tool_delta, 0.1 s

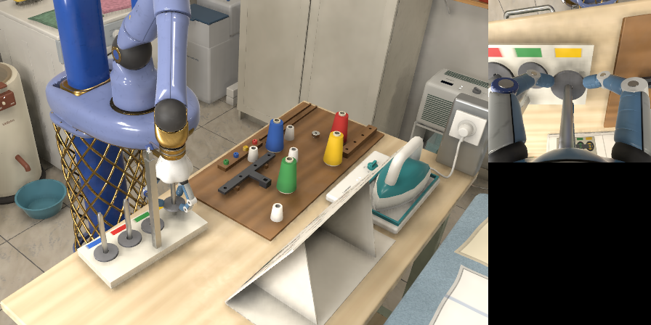R -138 856 986, 0 100 0, 97 0 26, 47, tips 0 -34 134, 27 15 133, -27 14 133. Base. Camera 916, 2 59 80, 100 -4 0

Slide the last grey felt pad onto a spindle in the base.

R500500500500500500497t500500500i500500500m500499500 B500500500
